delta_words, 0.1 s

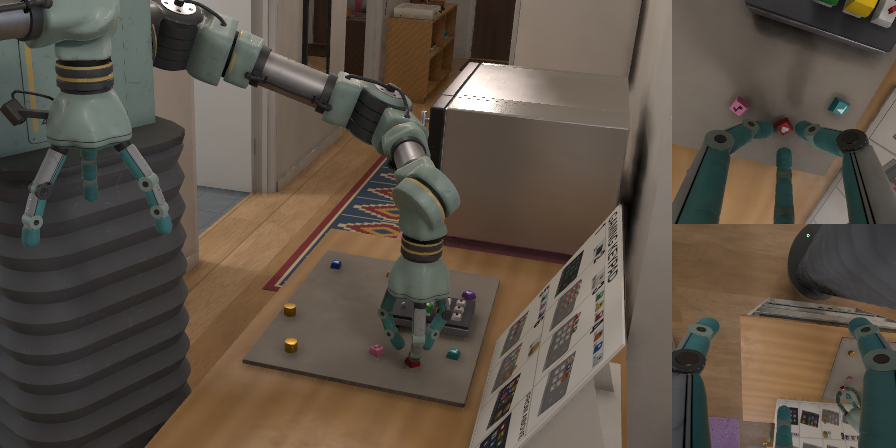R -263 371 893, 0 100 0, 65 0 76, 142, tips 0 -82 147, 71 41 147, -71 41 147. L 140 647 1092, 0 100 0, 87 0 49, 28, tips 0 22 147, 19 -11 147, -19 -11 146. Base. Camera 690, 1 38 92, 100 -4 0

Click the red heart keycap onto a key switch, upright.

R right 0 L left 1 down 12 near 1 cw 1 open 1t500500500i500500500m500500500 B500500500
